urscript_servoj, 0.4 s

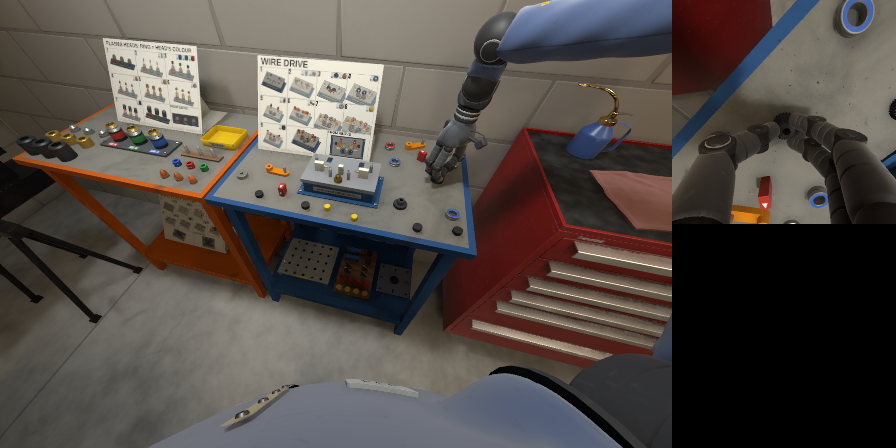R joints 122 51 -130 106 -70 18 28, 731 -392 32, -2 5 -100, -40 92 5, 10, tips 0 -17 176, 15 16 178, -15 15 177. Torso joints 605. Base. Camera 132 -12 535, 63 -4 -77, -7 -100 0
servoj([2.1375, 0.8858, -2.2686, 1.8521, -1.2236, 0.3086, 0.4830])
rq_move(239)
set_thumb([0.000, -0.017, 0.176])
set_index([0.015, 0.016, 0.178])
set_middle([-0.015, 0.015, 0.177])
set_torso([0.605])
set_base([0.000, 0.000, 0.0000])

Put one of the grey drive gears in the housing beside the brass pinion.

servoj([2.1803, 0.8870, -2.2466, 1.8470, -1.2741, 0.3478, 0.4714])
rq_move(255)
set_thumb([0.000, -0.008, 0.173])
set_index([0.015, 0.009, 0.175])
set_middle([-0.015, 0.009, 0.175])
set_base([0.000, 0.000, -0.0001])
